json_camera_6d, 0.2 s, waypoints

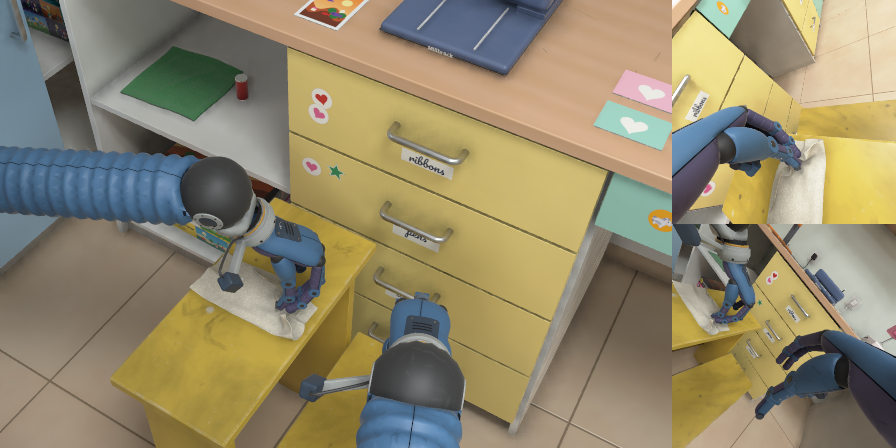R 77 166 946, 1 50 86, 20 -85 49, 65, tips 15 1 143, 24 81 142, 6 81 142, -9 31 71. L -68 108 1139, -11 68 72, -96 10 -24, 0, tips 14 -34 144, 23 -44 142, 6 -44 142, -9 -35 58. Camera 1448, 3 -67 -74
{"right": {"position": [0.077, 0.166, 0.946], "rotation": [-0.981, -0.163, 0.109, 0.196, -0.848, 0.492], "gripper": 0.065, "thumb": [0.015, 0.001, 0.143], "index": [0.024, 0.081, 0.142], "middle": [0.006, 0.081, 0.142], "ring": [-0.009, 0.031, 0.071]}, "left": {"position": [-0.068, 0.108, 1.139], "rotation": [0.237, 0.722, -0.649, -0.965, 0.098, -0.243], "gripper": 0.000, "thumb": [0.014, -0.034, 0.144], "index": [0.023, -0.044, 0.142], "middle": [0.006, -0.044, 0.142], "ring": [-0.009, -0.035, 0.058]}}

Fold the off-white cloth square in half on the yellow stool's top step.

{"right": {"position": [0.077, 0.166, 0.946], "rotation": [-0.981, -0.163, 0.109, 0.196, -0.849, 0.492], "gripper": 0.065, "thumb": [0.015, 0.001, 0.143], "index": [0.024, 0.081, 0.142], "middle": [0.006, 0.081, 0.142], "ring": [-0.009, 0.031, 0.071]}, "left": {"position": [-0.065, 0.114, 1.145], "rotation": [0.237, 0.722, -0.650, -0.965, 0.099, -0.242], "gripper": 0.000, "thumb": [0.016, -0.052, 0.142], "index": [0.021, -0.039, 0.139], "middle": [0.005, -0.036, 0.138], "ring": [-0.009, -0.035, 0.058]}}
